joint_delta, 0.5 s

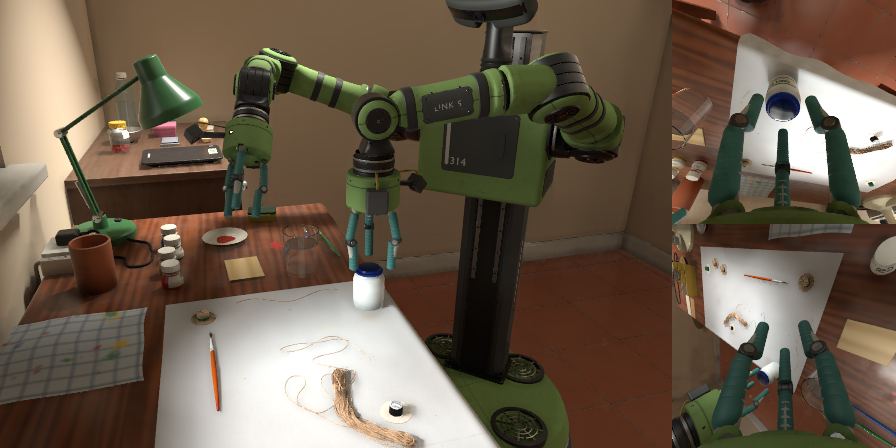R joints 130 58 -125 100 -78 48 43, 595 -259 910, 58 27 -76, 3 -95 -32, 41. L joints 115 -5 -118 60 127 -80 58, 523 -52 836, 0 0 -100, -5 100 0, 56. Torso joints 525. Camera 1219 288 1202, -80 -47 -37, -50 86 0

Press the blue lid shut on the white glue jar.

R499500500500499499501500 L489501497507492512505500
